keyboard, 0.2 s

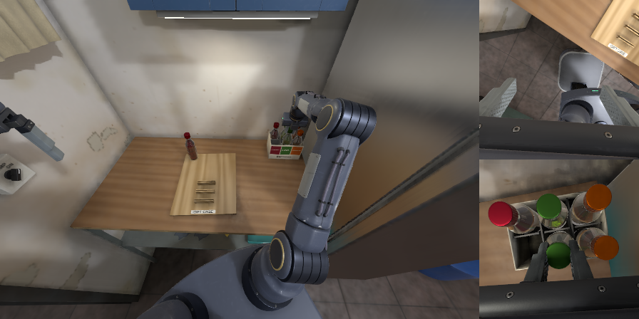R 262 523 670, 5 94 34, 99 0 -13, 25. L -425 233 198, 0 100 0, 91 0 42, 110. Base. Head -25 48. Camera 707, 0 75 67, 100 0 0

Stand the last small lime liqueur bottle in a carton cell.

R> a1 f10 s1 x25
